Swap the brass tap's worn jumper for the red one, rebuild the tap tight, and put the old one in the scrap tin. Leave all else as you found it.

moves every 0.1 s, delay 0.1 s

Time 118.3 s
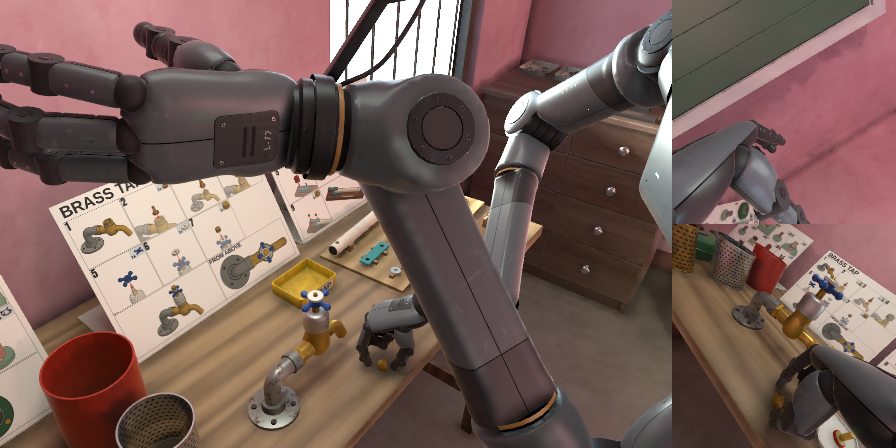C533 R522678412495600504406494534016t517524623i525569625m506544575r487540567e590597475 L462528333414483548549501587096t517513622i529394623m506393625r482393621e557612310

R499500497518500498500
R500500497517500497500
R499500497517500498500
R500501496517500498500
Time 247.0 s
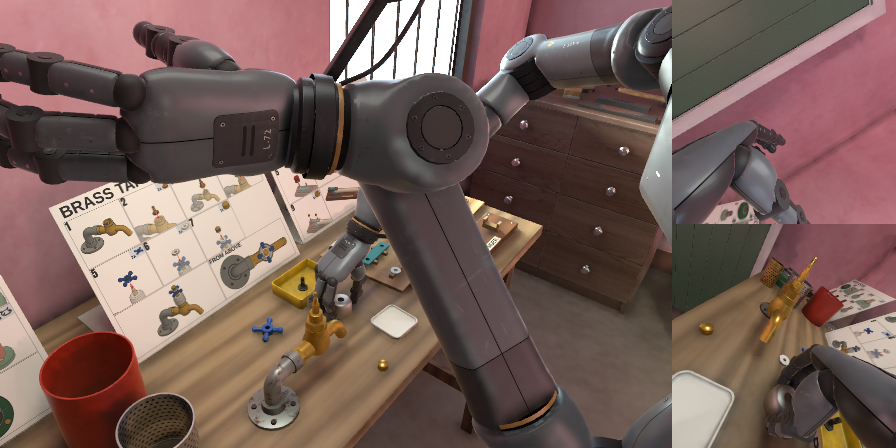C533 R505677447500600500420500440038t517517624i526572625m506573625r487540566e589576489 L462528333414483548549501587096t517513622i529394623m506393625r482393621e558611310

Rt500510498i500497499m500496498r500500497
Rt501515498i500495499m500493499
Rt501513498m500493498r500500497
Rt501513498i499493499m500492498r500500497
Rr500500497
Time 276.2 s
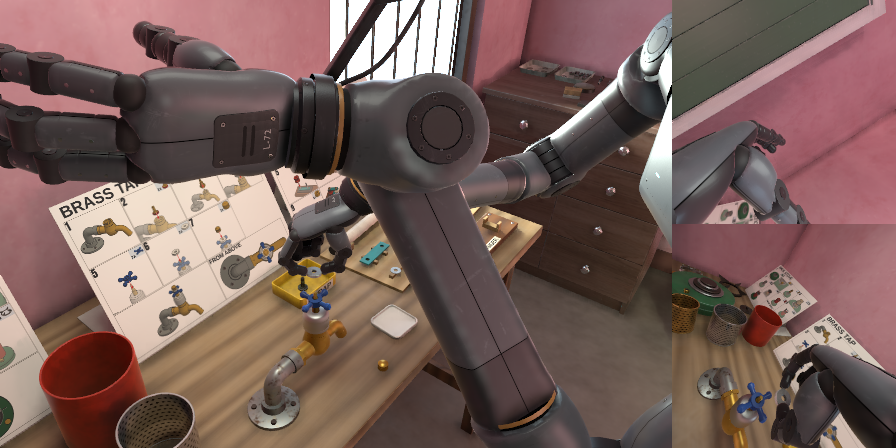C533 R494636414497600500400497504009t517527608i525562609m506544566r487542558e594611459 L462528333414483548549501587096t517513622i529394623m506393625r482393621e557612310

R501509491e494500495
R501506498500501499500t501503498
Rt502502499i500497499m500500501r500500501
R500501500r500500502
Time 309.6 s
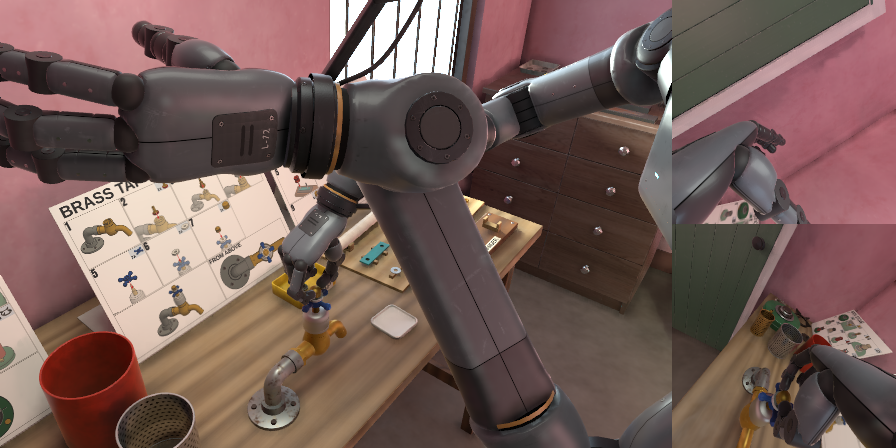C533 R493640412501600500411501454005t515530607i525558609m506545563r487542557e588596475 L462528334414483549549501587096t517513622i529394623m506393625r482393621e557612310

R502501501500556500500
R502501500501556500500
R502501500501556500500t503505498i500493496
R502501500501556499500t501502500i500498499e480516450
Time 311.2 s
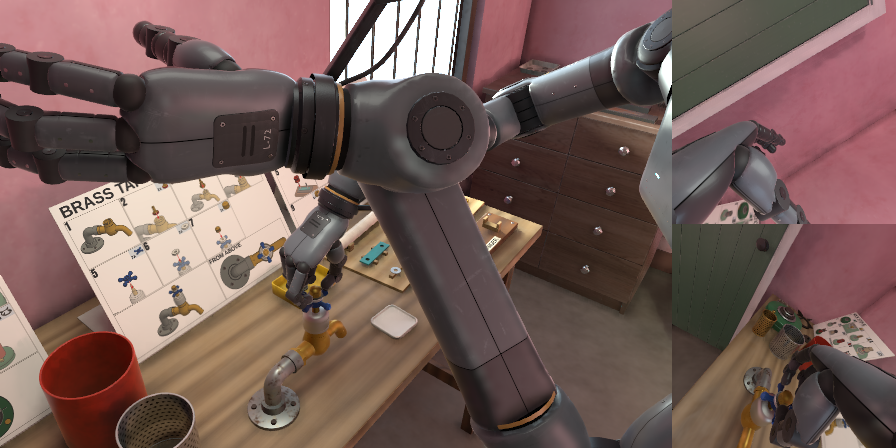C533 R494641411500600501437501422014t517525608i526567609m506544574r487540566e580585479 L462528334414483548549501587096t517513622i529394623m506393625r482393621e557612310

R499498498500448500500
R500498497499446500500
R501499497499444500500t500501500i500499500
R501499498500443500500t500505500i500495500
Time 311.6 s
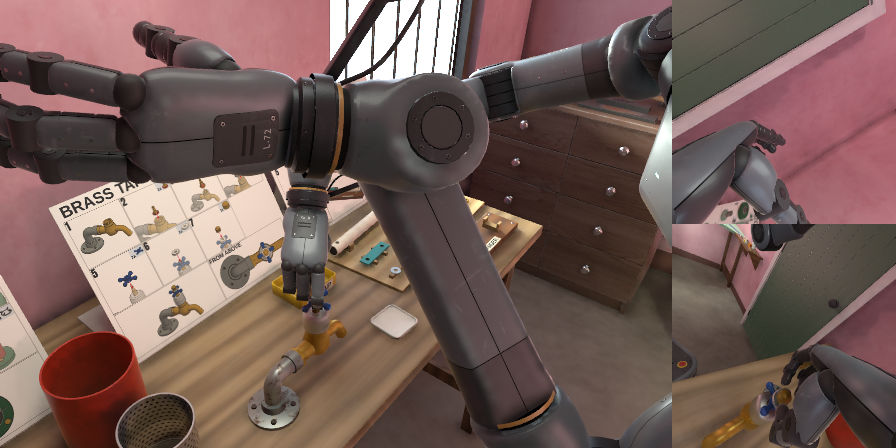C533 R494641411499600500509500400014t517525607i526567609m506544574r487540567e565581469 L462528333414483548549501587096t517513622i529394623m506393625r482393621e557612310

R501499499501443500500
R502499499501443499500i500495500
R502499499501444499500t500499500i500495500
R502499499501459499500t500497500i500495500
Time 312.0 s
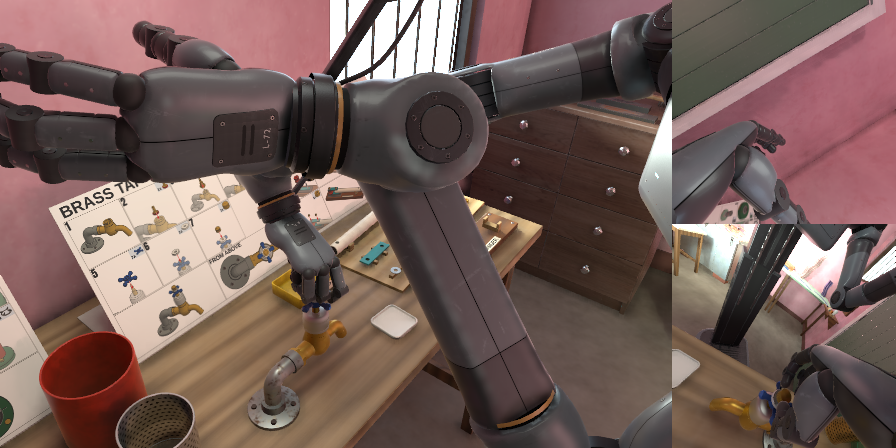C533 R494641411499600500573500432008t517529608i525563609m506544574r487540567e554577456 L462528334414483548549501587096t517513622i529394623m506393625r482393621e557612310

R501499499501482500500i500495500
Rt500501499i500499499
Rt500504499i500498498m500500499r500500498
Rt500505499i500497498m500500497r500500497
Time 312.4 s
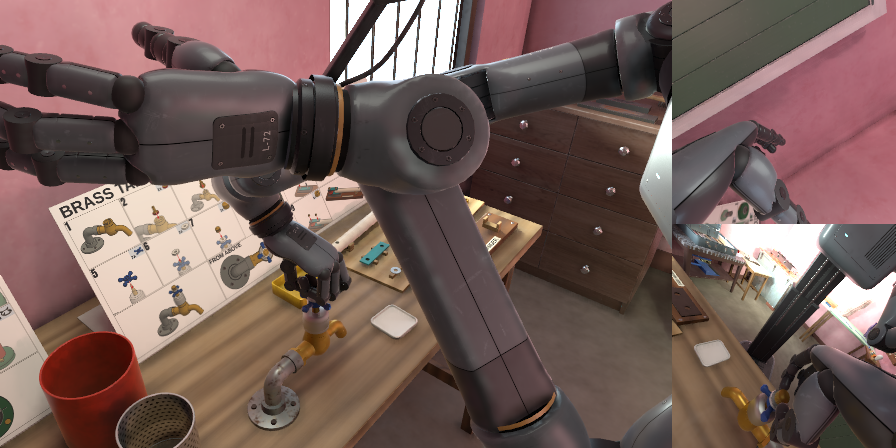C533 R495640410499600500593500462007t517527607i525559609m506544574r487540567e550575447 L462528333414483548549501587096t517513622i529394623m506393625r482393621e557612310

R500500500
R500500500500507499500t501504499i500495498m500500497r500500497
R500500500500527500500m500500497r500500497e510504520
R499500500500546500500t501504499m500500497r500500497
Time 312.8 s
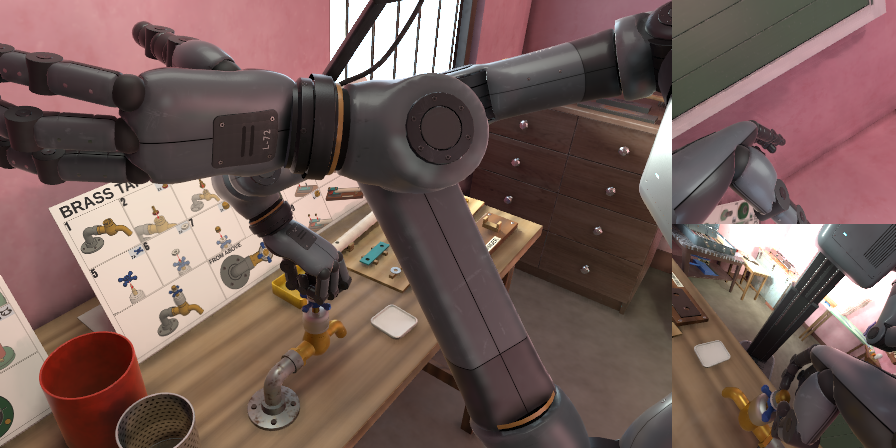C533 R494640410500600500589500454005t517529607i525559609m506544571r487540563e551576451 L462528333414483548549501587096t517513622i529394623m506393625r482393621e557612310

R499500500499554500500t501505498i500494497m500500497r500500497
R499500501499555500500t501506498i499493497m500500497r500500497e535512543
R499500501499556500500t501507497i499492496m500500497
R499500501499555500500t502508497i499491495m500500497r500501498
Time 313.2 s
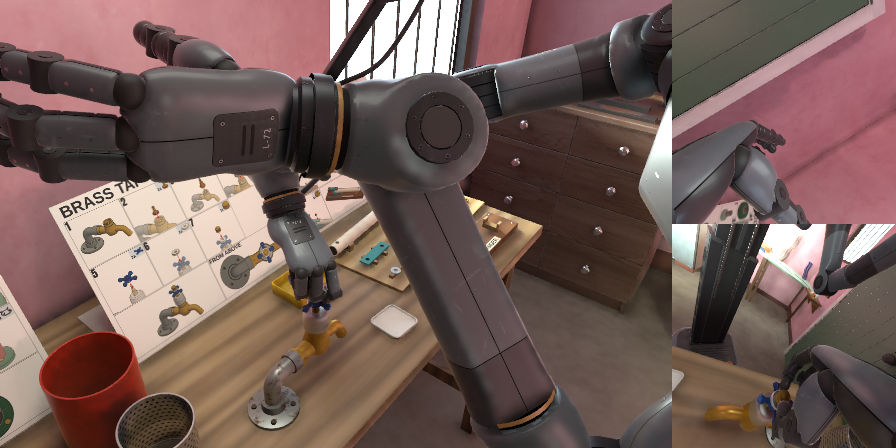C533 R494640411500600501530501404005t516530607i525559609m506544567r487540559e565581469 L462528334414483549549501587096t517513622i529394623m506393625r482393621e557612310

R500500502499554500500t502509497m500500497r500501498
R500501502499554500500i499491495m500501498
R501501501500553500500r500501499e536521511
R501500501500552501500t503508497
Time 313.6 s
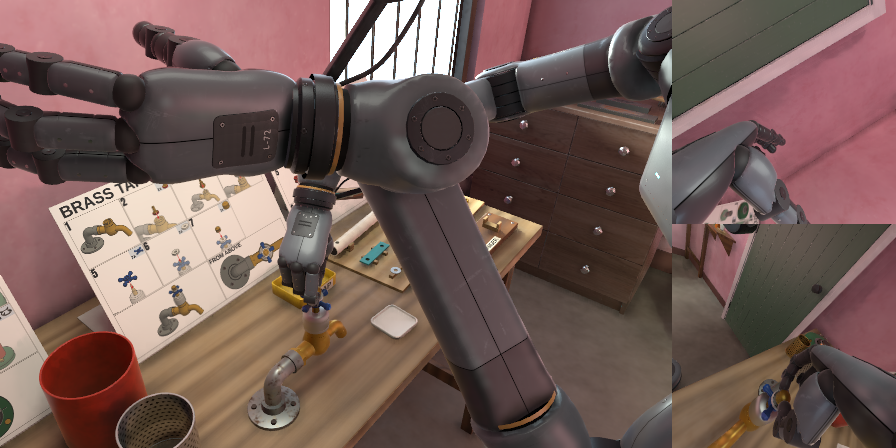C533 R493640411501600501460501408005t516530607i525558609m506544564r487541557e577583478 L462528333414483549549501587096t517513622i529394623m506393625r482393621e557612310

R501500500500553501500
R502500500500555501500
R502500500500556501500
R502500500500555500500
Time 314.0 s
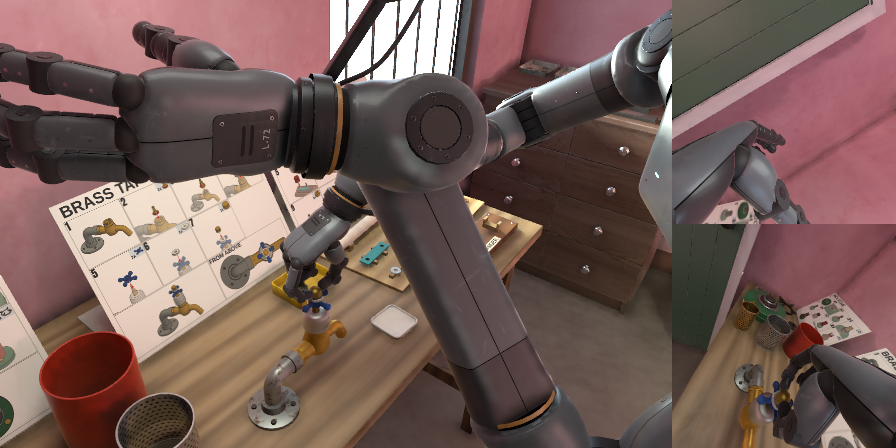C533 R493640412501600500407501464005t516530607i525559609m506545564r487542557e588596475 L462528334414483549549501587096t517513622i529394623m506393625r482393621e557612310

R502501500500556500500
R502501499501556500500t502506498i499492496r500501500
R502501499501556499500t501502499i500497499r500501500
R502501499501548499500t500499500i500501500r500499500
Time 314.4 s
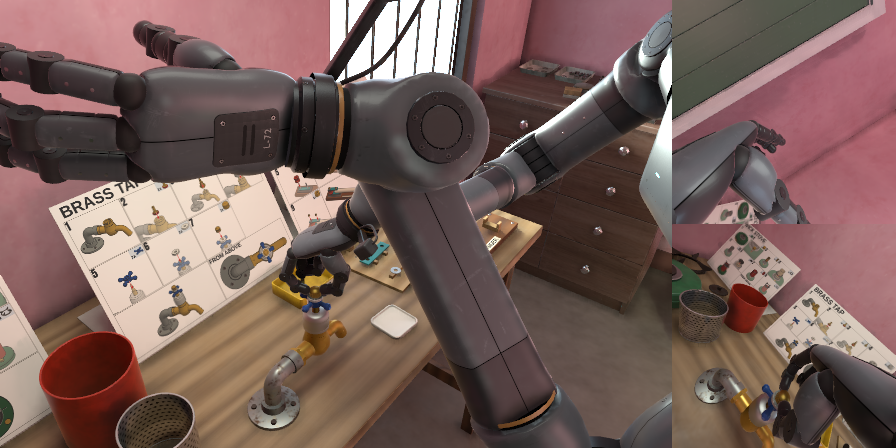C533 R494640412500600499416500554005t516530607i525559610m506545564r486543557e584611451 L462528334414483548549501587096t517513622i529394623m506393625r482393621e557612310

R501501499501510500500t500499500i500502500r500499500e494501491
R500500499501468500500t500498500i500502500
R500500501501448500500t500497500i500503500
R500500501501444500500t500494500i501507500m500500502r500500501e516480547
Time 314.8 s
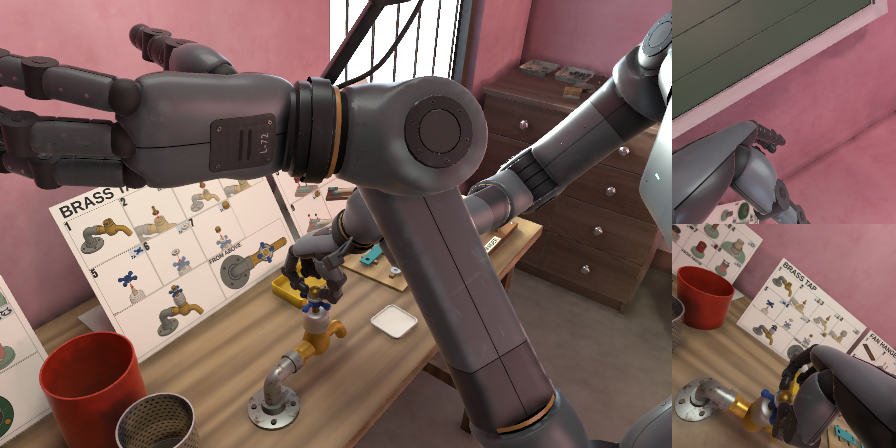C533 R494641411500600499419500559007t516529607i525560610m506545564r487542557e584611453 L462528333414483548549501587096t517513622i529394623m506393625r482393621e557612310

R500500500500444500500t501495500m500499506r500499505
R499499498500444500500t501499500m500500506
R499499497500444501500m500500506r500499506
R499499498499445501500i500501499m500500505r500499505
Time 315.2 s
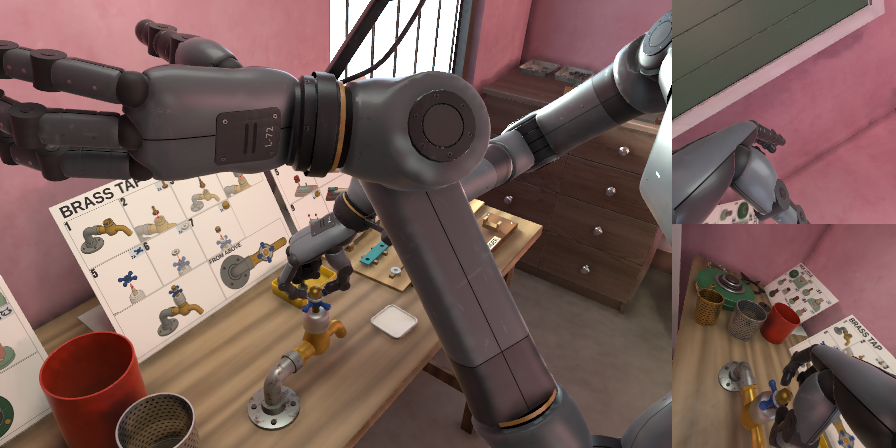C533 R494641412501600501402501481015t517523607i526567610m506544569r487541561e589601471 L462528334414483549549501587096t517513622i529394623m506393625r482393621e557612310

R499500500499446500500m500500504r500500504
R499499501499448500500m500500503
R499499499499449500500r500500501
R499499498500448500500r500500501
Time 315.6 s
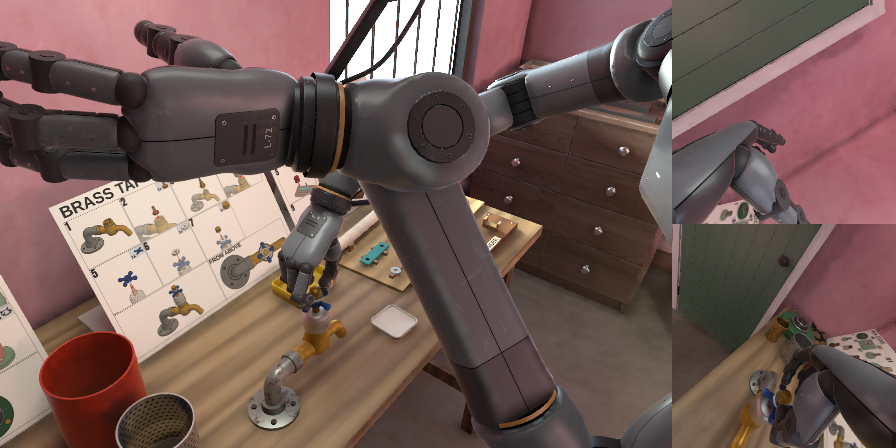C533 R494641412500600501452501412014t517525607i526568609m506544574r487540566e577584478 L462528334414483548549501587096t517513622i529394623m506393625r482393621e557612310

R500498497500445500500
R501499497499444500500t500501500i500499500
R501499498499443499500t500505500i499495500
R502499498500443499500
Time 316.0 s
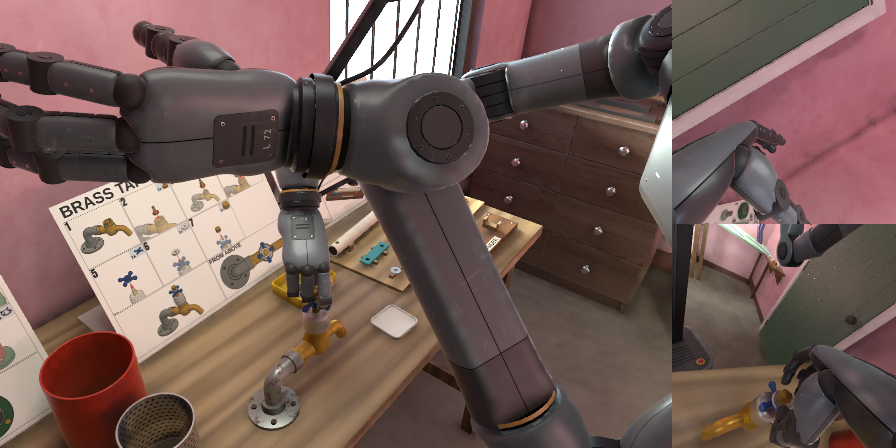C533 R494641411499600500520501402014t517525607i526568609m506544575r487540567e565581469 L462528334414483548549501587096t517513622i529394623m506393625r482393621e557612310

R502499498501443500500i499495500
R502500499501444500500t500499500i499495500
R502499499501460499500t500497500i499495500
R501499499501482499500i499495500
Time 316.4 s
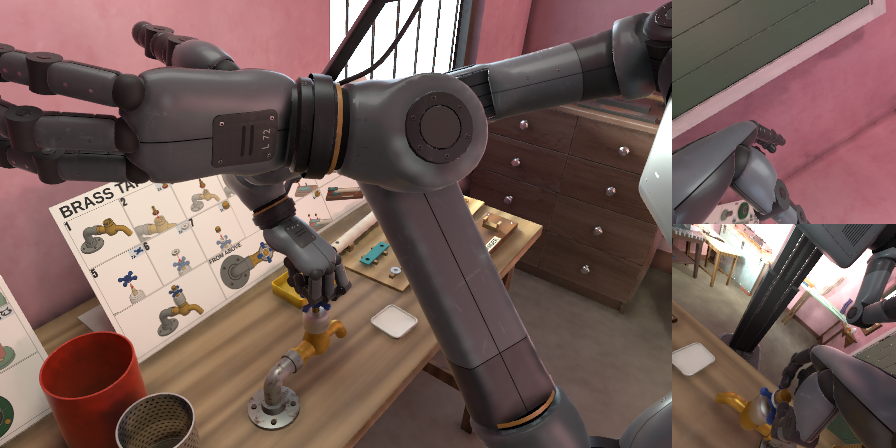C533 R494641411499600500586500448008t517529607i525561609m506544575r487540567e551576451 L462528334414483548549501587096t517513622i529394623m506393625r482393621e557612310

Ri499495500
Rt501503500i500498499
Rt501506498i500496497m500500497r500500497
R499500500500516500500t501507498
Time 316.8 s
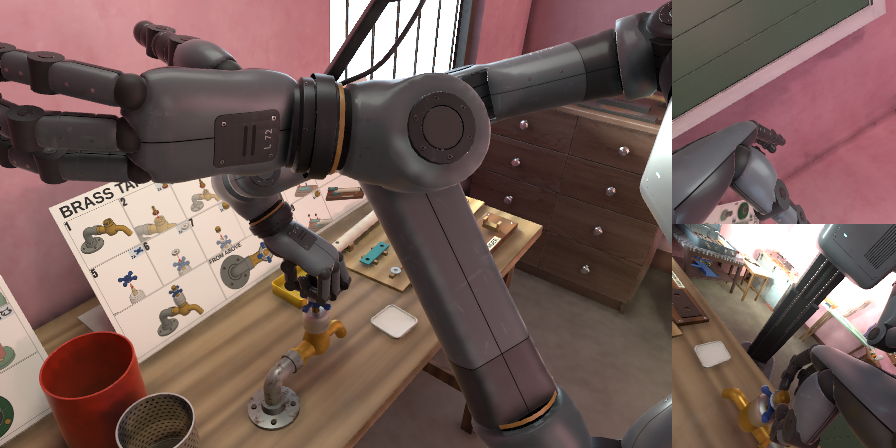C533 R495640410500600500593500462007t517527608i525558609m506544575r487540567e550575447 L462527334414483548549501587096t517513622i529394623m506393625r482393621e557612310

R499500499500539500500t500503499i500498498m500500497r500500497e516507530
R499500500499552500500t500504499i499495498m500500497r500500497
R499499501499555500500m500500497r500500497
R499499501499555500500m500500497r500500497
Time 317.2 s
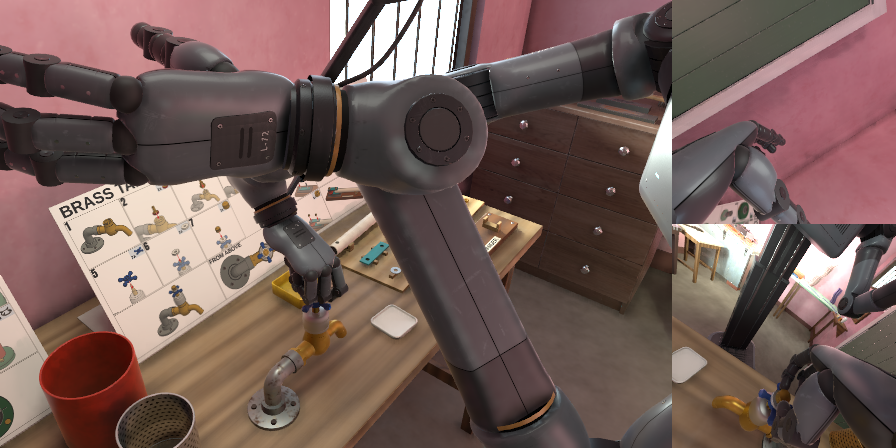C533 R494641410500600501565500424005t517529607i525558609m506544571r487540563e555578457 L462528333414483549549501587096t517513622i529394623m506393625r482393621e557612310

R499500501500555500500t502505498i500493496m500500497r500500497e540509540
R499500501500555500500t502506498i499492496m500500497
R500500502499554500500t502507497i499491495m500500497r500501497
R501500501499553501500t502508497m500500497e538517517
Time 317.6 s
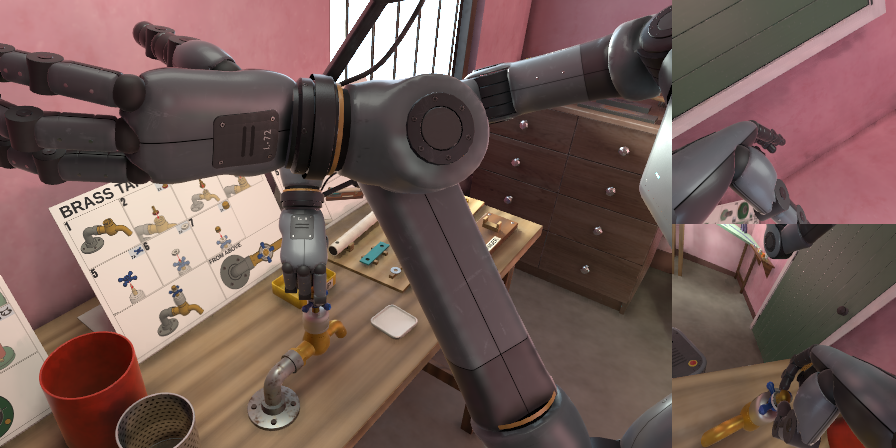C533 R493641411501600501489502401005t517529607i525558609m506544567r487541559e571582474 L462528333414483549549501587096t517513622i529394623m506393625r482393621e557612310

R501500501500552501500e536527505
R501500501500553501500m500501498r500501499
R502500500500554500500i499490494
R502500500500555500500
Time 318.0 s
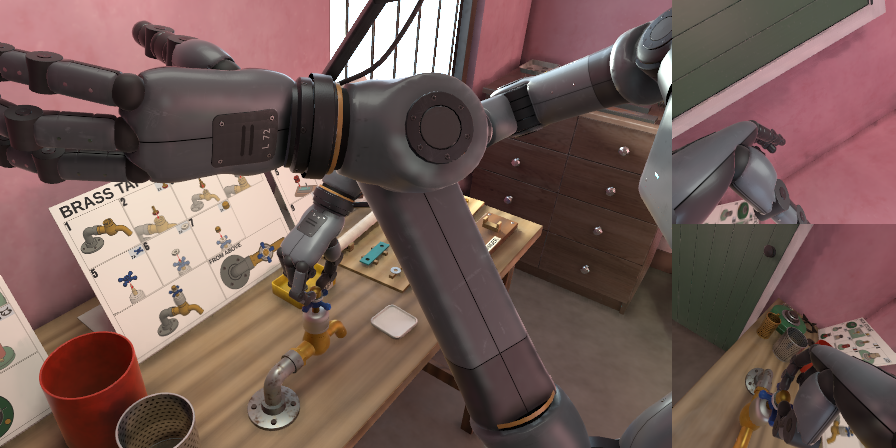C533 R493641412501600500422501438005t516530607i525558609m506545564r487542557e585592477 L462528334414483549549501587096t517513622i529394623m506393625r482393621e557612310

R502500500500555501500
R502500500501556500500
R502500500501556500500
R502500500501556500500t501504498i499495497
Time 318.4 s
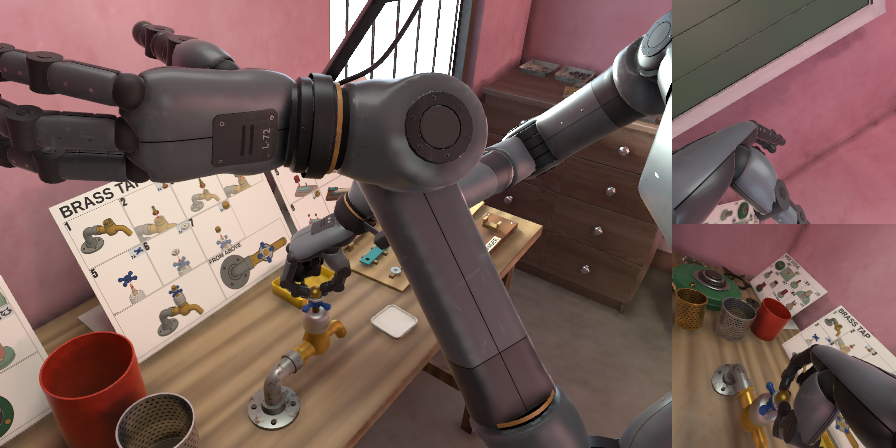C533 R494641412500600499403501525005t516530607i525558609m506545563r486542557e588609459 L462528334414483548549501587096t517513622i529394623m506393625r482393621e557612310

R502501499501556499500t499500500i500500501
R502500499502531499500t500499500i500501500
R501500499502487499500t500498500i500502500e502496514
R500501500501456500500t501497500i500502499
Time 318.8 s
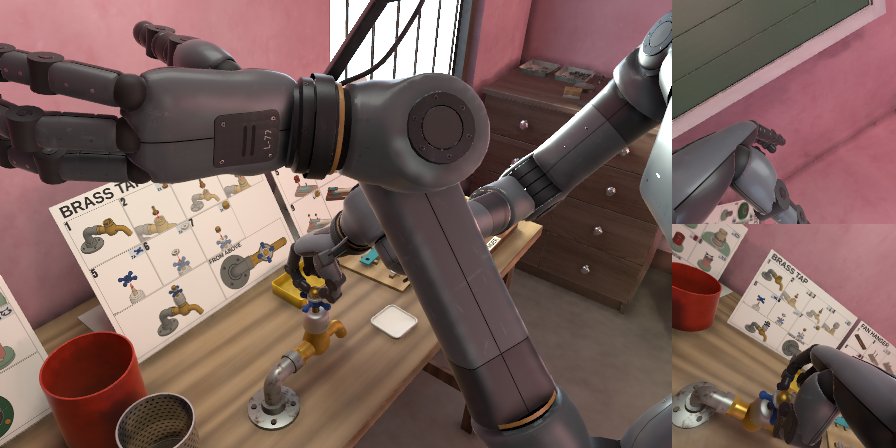C533 R494641412500600499431500572007t516529607i525560610m506545563r486542557e584612449 L462528333414483548549501587096t517513622i529394623m506393625r482393621e557612310

R500500501501445500500t500497500i500503500
R501500500501444500500t501494500i501508499m500499504r500499504e515478547
R500499499500444500500t501497500m500498507r500499505
R499500498500443500500t501499500m500498508r500499505
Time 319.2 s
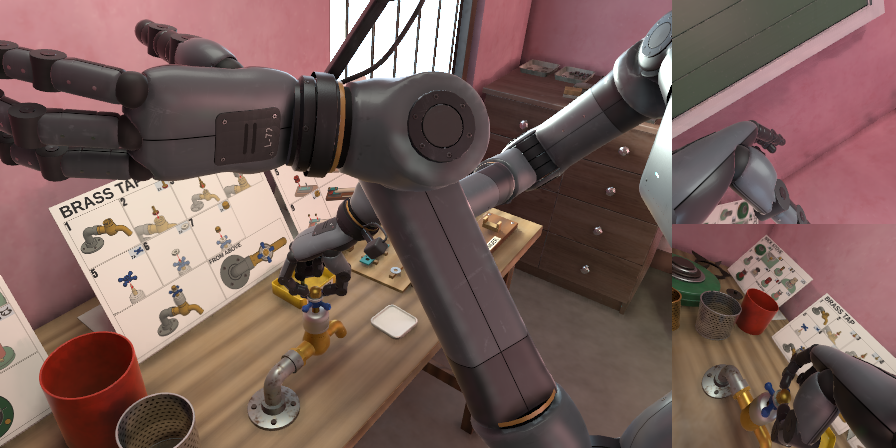C533 R494641412500600501401500513012t516525607i525563609m506545564r487542557e588606464 L463527334414483549549501587096t517513622i529394623m506393625r482393621e557612310

R498499498499444500500i500501500m500500506r500499505
R499499500499445500500m500501505r500499505
R499500500499446500500t500501500
R499500500499446500500m500500502
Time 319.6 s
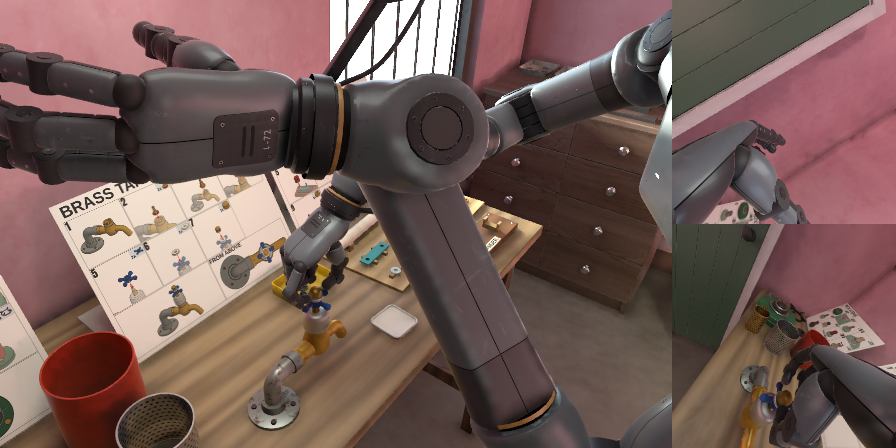C533 R494641411501600501424501435015t517524607i526568609m506544573r487540564e585591478 L462528334414483549549501587096t517513622i529394623m506393625r482393621e557612310

R499499498499445500500r500500501
R499498497499444500500
R500498497499444500500
R501499498500444500500t500505500i499495500
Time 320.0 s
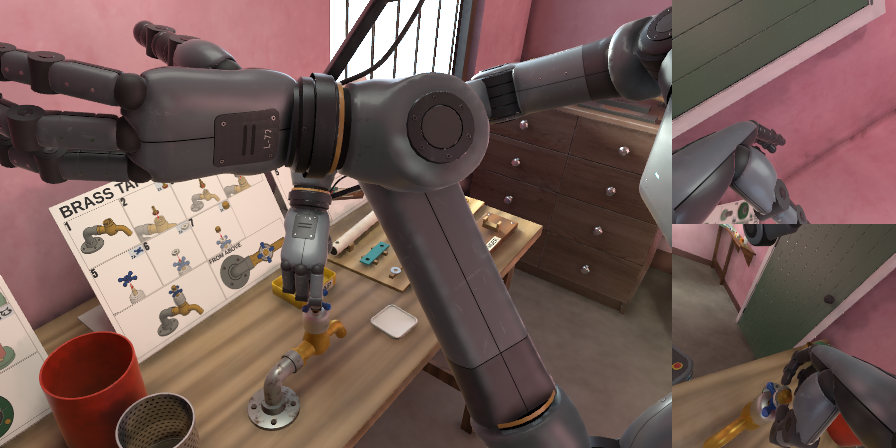C533 R494641411500600500504500400014t517525607i526567609m506544575r487540567e566582470 L462528334414483548549501587096t517513622i529394623m506393625r482393621e557612310

R502499498500443500500
R502499498500443500500
R502500498501443500500t500501500i499495500
R502499499501454499500t500497500
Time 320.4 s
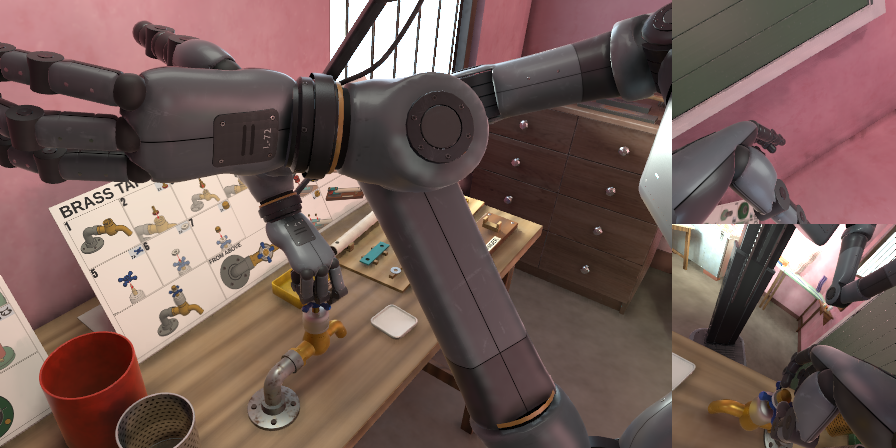C533 R494641411499600499569500428008t517529607i525563609m506544575r487540567e555578457 L462528334414483548549501587096t517513622i529394623m506393625r482393621e557612310

R502499499501476499500i499495500
Rt501500500i500499500
Rt501505499i500497498m500500499r500500499
Rt501509497i500494496m500500497r500500497
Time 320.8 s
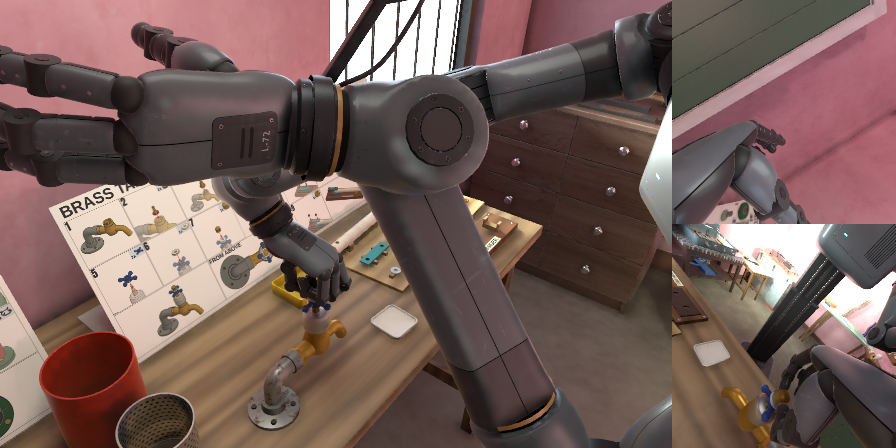C533 R495641410500600500592500462008t517527608i525559609m506544575r487540567e550576447 L462528333414483548549501587096t517513622i529394623m506393625r482393621e557612310

Rt501509497i499493496
R500499500500502500500t501509497i499492496m500500497r500500497
R499499500500520500500t502513495i499488493m500500497r500500497
R499500499500541500500t502513494m500500497r500500497e517507530
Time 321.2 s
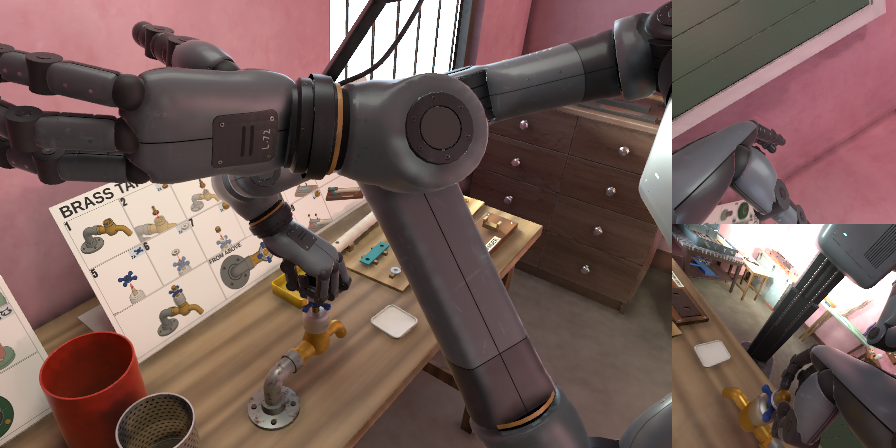C533 R495641410500600500592500461005t517529607i525558608m506544572r487540564e550576448 L462528333414483548549501587096t517513622i529394623m506393625r482393621e557612310

R499500500500552500500t503515494i499486492m500500497r500500497
R499499500499554500500i499486492m500500497r500500497
R499499501499554500500m500500497
R499500501500553500500m500500497r500501498e539509538
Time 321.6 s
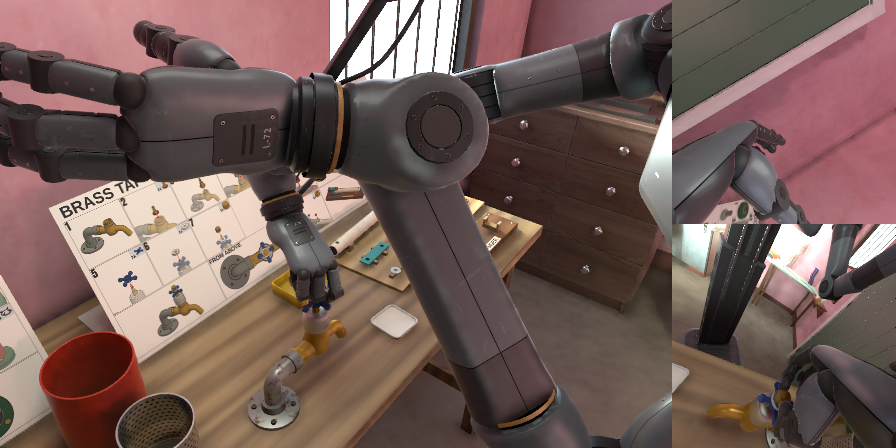C533 R494641410500600501545500411004t515530607i525558609m506544568r487540560e560580463 L462528334414483549549501587096t517513622i529394623m506393625r482393621e557612310

R499500501500549500500
R500500501499542501500t505515493m500501498r500501499
R500500501499539501500
R501500501500538500500m500501498r500501499
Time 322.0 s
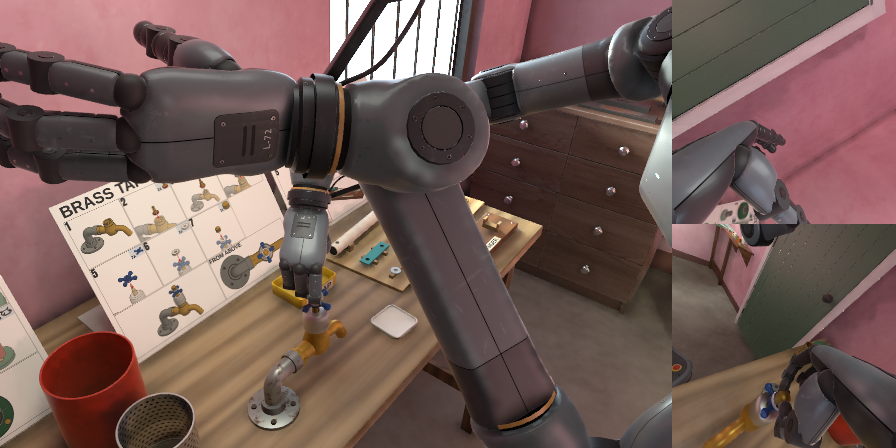C533 R493641411500600500468500405004t515531607i525558609m506544565r487541558e577584478 L462528334414483549549501587096t517513622i529394623m506393625r482393621e557612310

R501500500500538500500
R501500500501538500500
R502500500501538500500
R502500500500538501500
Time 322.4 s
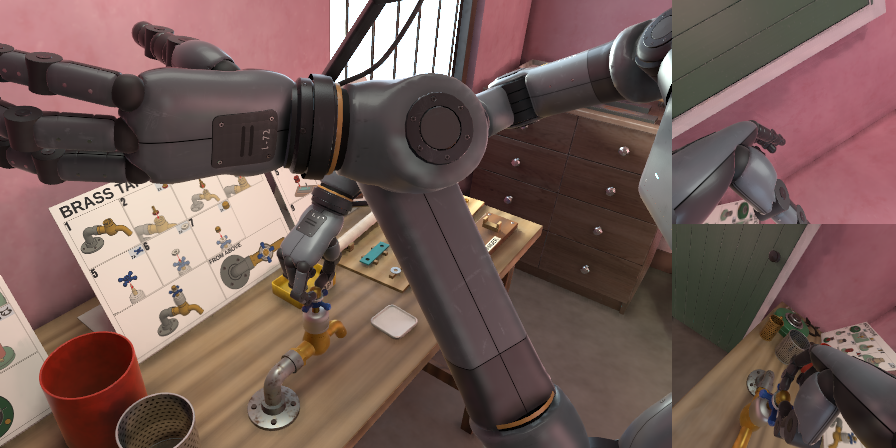C533 R493641412501600500422501437004t515531607i525558609m506545563r487542557e585590479 L462528334414483549549501587096t517513622i529394623m506393625r482393621e557612310

R502500500500539501500
R502500500501538500500
R502500500501538499500
R502500500501539499500
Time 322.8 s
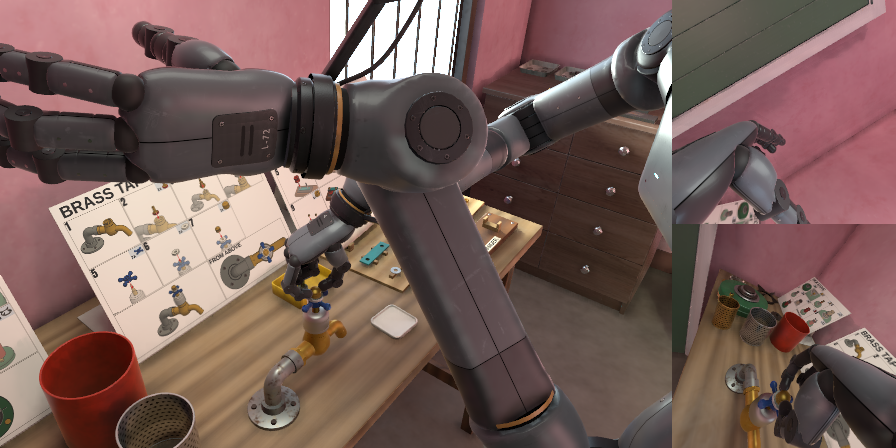C533 R493641412500600499401500489004t515531607i525558609m506545563r487542557e588601471 L462528334414483548549501587096t517513622i529394623m506393625r482393621e557612310

R502500499501539500500
R502500499502537500500
R502500499501524499500t507514494i499485490r500501499
R501500499501509499500
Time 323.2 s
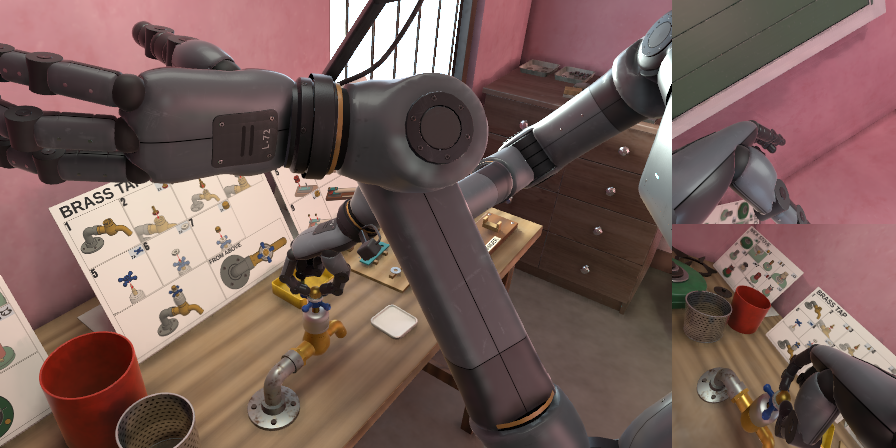C533 R494641412499600499407500538004t514531607i525558610m506545563r487542557e586607461 L462528334414483548549501587096t517513622i529394623m506393625r482393621e557612310

hold
hold
R501501500501511499500
R502501500501521499500
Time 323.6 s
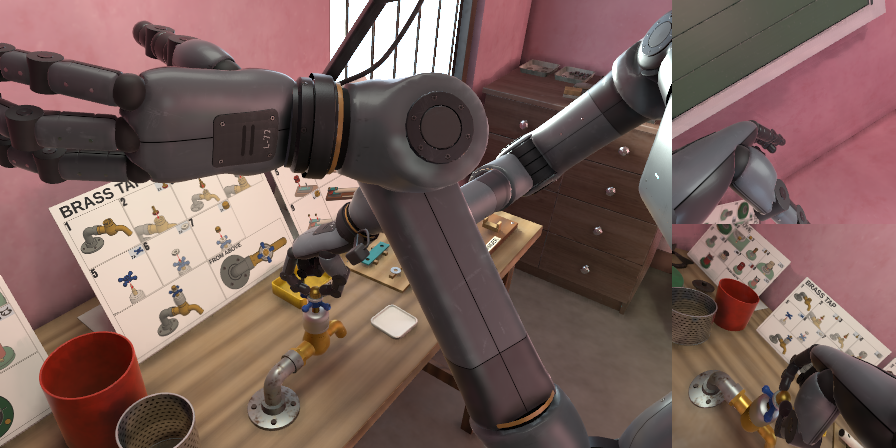C533 R494641412500600499412500547004t515531607i525558610m506545563r486543556e584609457 L462528334414483549549501587096t517513622i529394623m506393625r482393621e557612310

R502501500500525500500
R502501500500525500500e489503477
R502501500500525499500
R502501500501524499500
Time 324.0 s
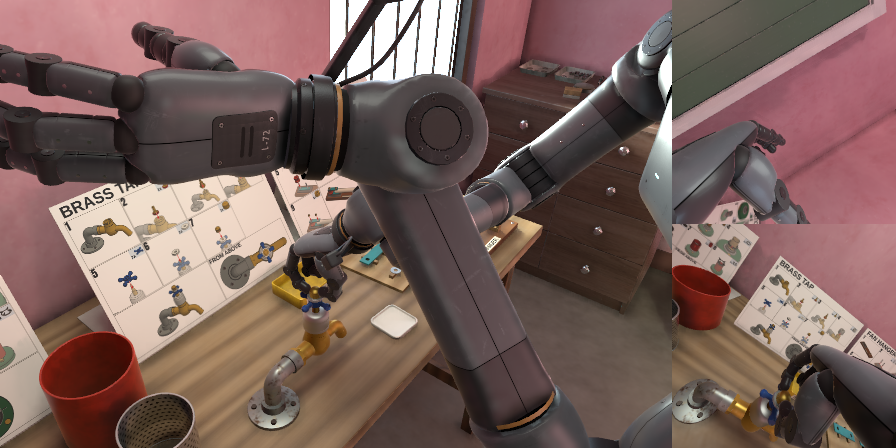C533 R494641412499600499434500575004t515531607i525558610m506545563r486543556e581611447 L462528333414483548549501587096t517513622i529394623m506393625r482393621e557611310

R502501500501516499500
hold
R502501500
hold
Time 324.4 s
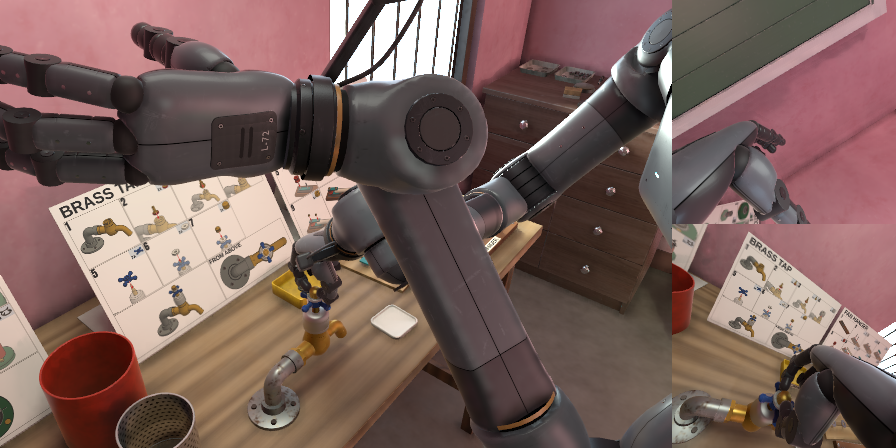C533 R494641412500600500448500586004t514531607i525558610m506545563r486543556e579611443 L462528333414483548549501587096t517513622i529394623m506393625r482393621e557612310

R501500500500500500500
hold
Rt509514493
hold
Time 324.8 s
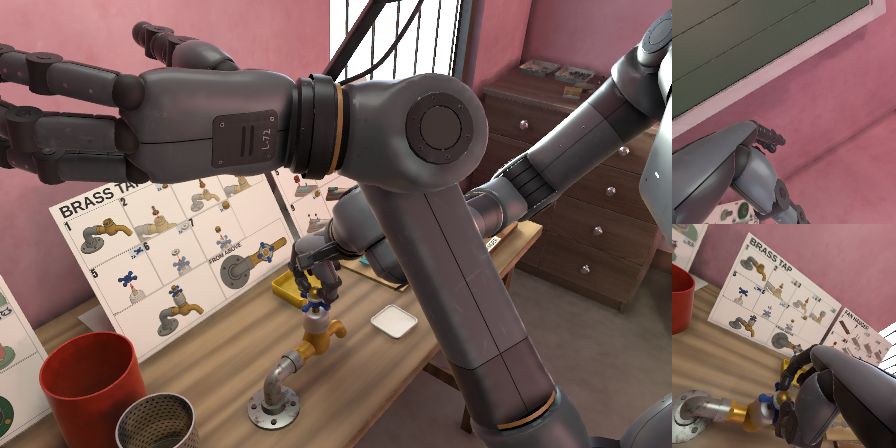C533 R494641412499600500448500585004t514531607i525558610m506545563r486543556e579611443 L462528334414483548549501587096t517513622i529394623m506393625r482393621e557612310

R500500500500500500500
hold
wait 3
R501500500t504507498i499492496
R502500500500501499500t500499500i500499500
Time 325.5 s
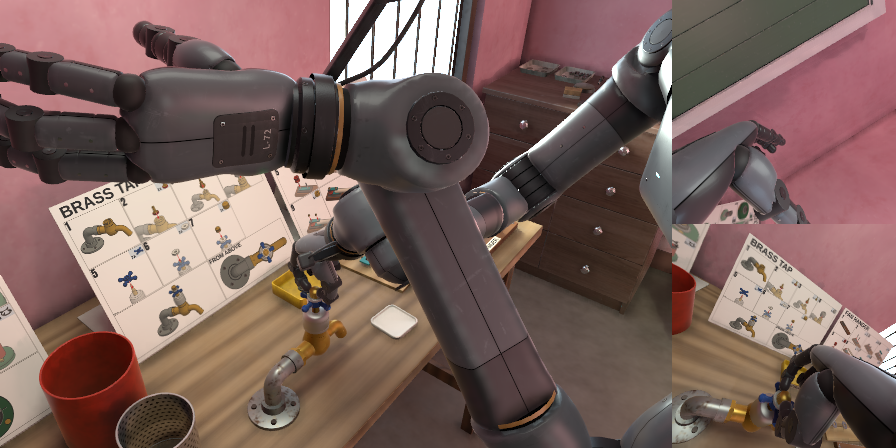C533 R494641412499600500447500585004t514531607i525558610m506545563r486543556e579611443 L462528334414483549549501587096t517513622i529394623m506393625r482393621e557612310

Ri500501500
R501501500t500498500i500502500
R501501500501501500500t500497500i500503500
Rt500496500i500503500
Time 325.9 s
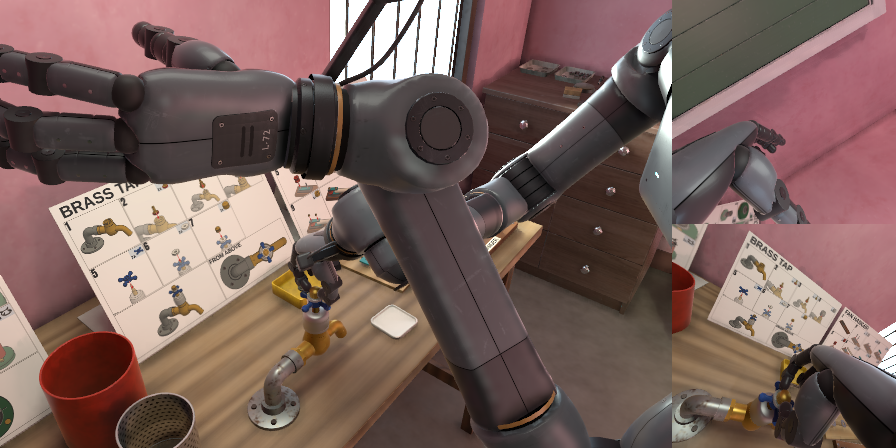C533 R494641412500600500448500585007t514529607i525560610m506545563r486543556e579611443 L462528333414483548549501587096t517513622i529394623m506393625r482393621e557612310

Rt502494500i501509499m500499505r500498504
Rt503497500i501507499m500500506r500499505
Ri500504499m500500506r500499505
Rm500500506r500499506
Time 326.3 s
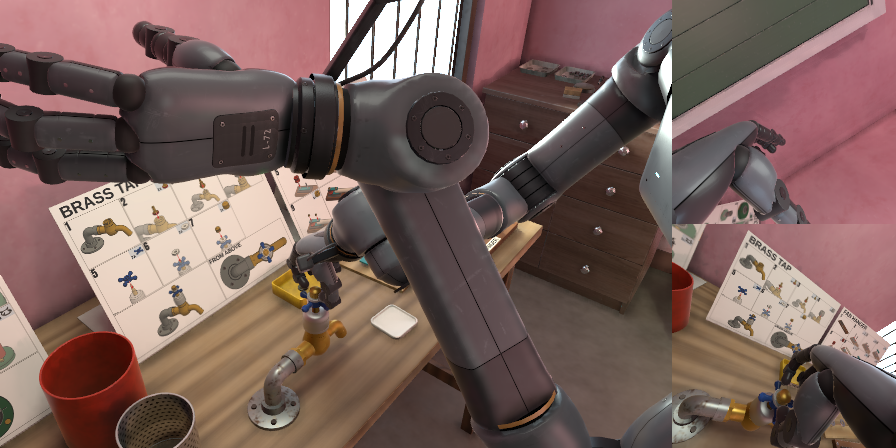C533 R495641412500600500449500586016t516524607i526568609m506545568r487542560e579611443 L462528334414483548549501587096t517513622i529394623m506393625r482393621e557612310

Rm500500505r500499505
Rm500499504r500499504
Rm500499503
hold
Rm500500501r500500501
